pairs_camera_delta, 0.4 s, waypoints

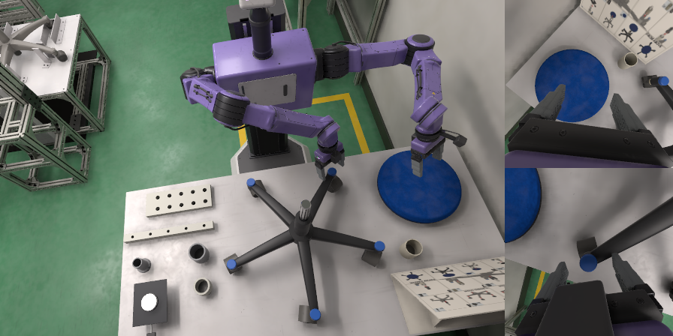R 298 6 1184, 27 64 72, -80 57 -20, 84. L 572 -13 1025, 34 69 64, -79 58 -21, 84. Base. Camera 1211, -9 -45 -89

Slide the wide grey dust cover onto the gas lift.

R: position x=-98 y=+16 z=-48 rotation rx=-4.1 ry=-25.5 rz=-10.9 | L: position x=+0 y=+0 z=+0 | base forward=+0 left=+0 turn_left=+0.0
